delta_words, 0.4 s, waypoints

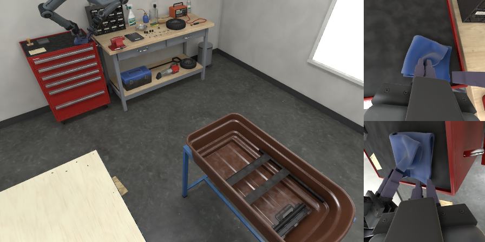R -1006 1041 2459, -58 77 -29, 66 64 40, 14. L -1100 1026 2434, -25 74 63, 93 0 37, 7. Base. Camera 2049, 0 68 74, 100 0 0

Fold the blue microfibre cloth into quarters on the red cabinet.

R left 2 up 3 away 4 tipaway 1 ccw 1 tipright 1 L right 0 ccw 1 close 1 B500500500
